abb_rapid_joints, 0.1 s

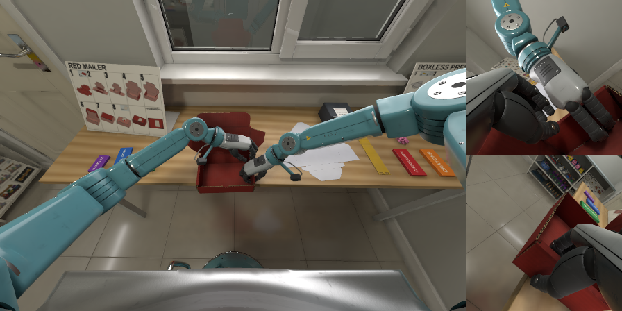R joints 102 26 -136 96 -43 16 114, 435 -75 762, 0 -1 -100, -2 100 -1, 7, tips 15 38 124, 21 60 125, 4 60 125. L joints 55 19 -58 84 87 -51 -49, 486 -55 836, 2 -37 -93, -6 93 -37, 9, tips 15 -34 124, 21 -59 125, 4 -58 125. Torso joints 264. Base. Head 0 54. Camera 158 0 1308, 58 0 -81, 0 -100 0
T_ROB_R: MoveAbsJ [102.1,25.9,-135.9,96.3,-42.7,16.0,113.9], vmax, fine, tool0;
T_ROB_R: g_MoveTo 7.0;
T_ROB_R: Set_thumb [15.2,38.0,123.6];
T_ROB_R: Set_index [21.3,59.8,124.8];
T_ROB_R: Set_middle [4.2,60.3,124.5];
T_ROB_L: MoveAbsJ [54.6,19.2,-58.1,84.4,87.4,-51.1,-48.6], vmax, fine, tool0;
T_ROB_L: g_MoveTo 9.0;
T_ROB_L: Set_thumb [15.4,-34.4,124.4];
T_ROB_L: Set_index [21.0,-59.3,125.2];
T_ROB_L: Set_middle [4.2,-57.5,125.3];
Set_torso [263.6];
Set_base [0.0,0.0,0.0];
Set_head [-0.1,54.3];

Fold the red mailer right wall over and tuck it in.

T_ROB_R: MoveAbsJ [101.9,25.9,-135.8,96.2,-42.7,16.1,113.8], vmax, fine, tool0;
T_ROB_R: g_MoveTo 3.8;
T_ROB_R: Set_thumb [15.6,39.9,123.2];
T_ROB_R: Set_index [21.2,58.2,124.4];
T_ROB_R: Set_middle [4.2,58.3,124.5];
T_ROB_L: MoveAbsJ [54.2,17.1,-58.8,82.3,86.1,-49.9,-49.1], vmax, fine, tool0;
T_ROB_L: g_MoveTo 4.7;
T_ROB_L: Set_thumb [15.9,-40.1,122.9];
T_ROB_L: Set_index [21.0,-55.8,124.2];
T_ROB_L: Set_middle [4.1,-55.6,124.3];
Set_base [0.0,0.1,0.0];
